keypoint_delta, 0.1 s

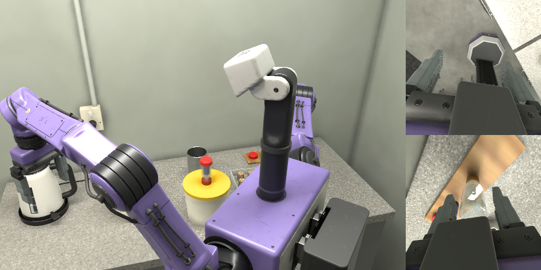R 360 885 1478, 0 100 0, 86 0 -51, 60. L -392 560 727, 0 100 0, 55 0 83, 94. Base. Camera 977, -1 50 86, 100 2 0

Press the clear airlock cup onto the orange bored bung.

R499499500513500493487501508 B500500500
